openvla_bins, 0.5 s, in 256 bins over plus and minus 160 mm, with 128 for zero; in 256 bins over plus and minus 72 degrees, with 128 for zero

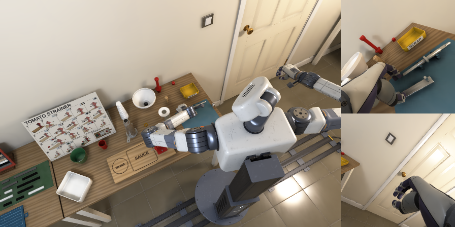R 673 -232 1409, -7 17 98, -37 -92 13, 8, tips 15 35 125, 23 59 125, 6 59 125, -10 40 66, -22 39 60. L 103 4 1661, 7 51 86, 44 76 -48, 42, tips 15 -19 125, 24 -75 126, 6 -76 125, -10 -40 66, -22 -39 60. Base. Camera 2270, -7 -50 -86

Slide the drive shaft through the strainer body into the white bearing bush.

128 128 128 128 128 128 23 128 128 128 128 128 128 128 128 128 128 128 128 128 128 128 144 120 131 128 128 128 26 129 112 124 127 136 126 128 138 126 128 128 126 129 128 126 128 128 128
